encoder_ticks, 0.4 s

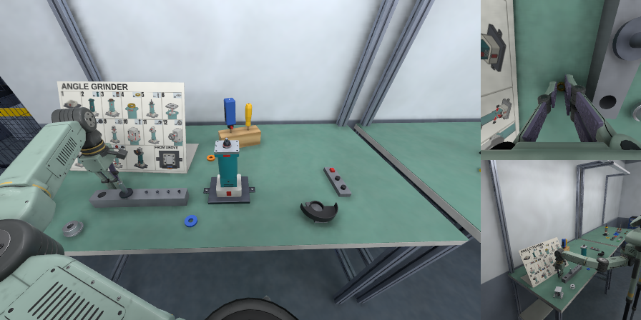R joints -85 99 86 62 84 97 98, 608 519 20, 1 0 -100, -97 -25 0, 13. Torso joints 621. Base. Head 9 39. Camera 241 13 482, 77 12 -63, 15 -99 0
1077,3172,3030,2756,2999,3153,3160,13,621,0,0,2048,2145,2491

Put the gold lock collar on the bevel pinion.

1081,3190,3016,2767,2981,3174,3145,0,621,0,0,2048,2145,2491
